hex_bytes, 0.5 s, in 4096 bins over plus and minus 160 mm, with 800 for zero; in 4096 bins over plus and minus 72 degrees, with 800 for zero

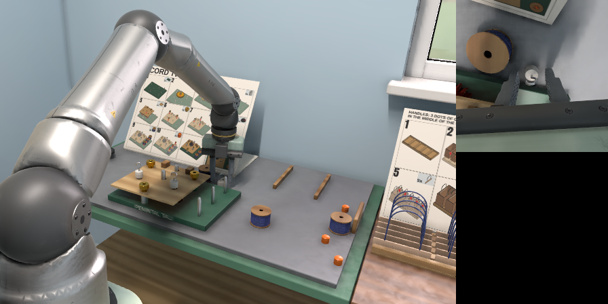R 5 498 1034, 0 100 0, 99 0 -11, 38. Base. Camera 539, 2 38 93, 100 -5 0

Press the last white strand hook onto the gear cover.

8028058A5800800800A7B800800800
